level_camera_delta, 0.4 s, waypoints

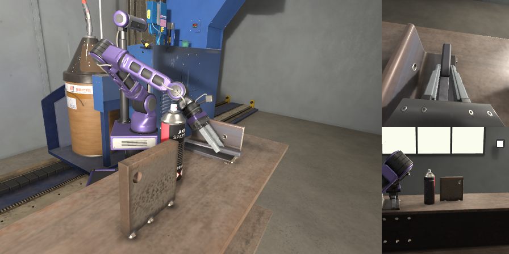R 120 316 724, 63 69 -36, -49 0 -87, 24. Camera 1349, 2 33 95, 100 -7 0

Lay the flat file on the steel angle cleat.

R500503499500500500490
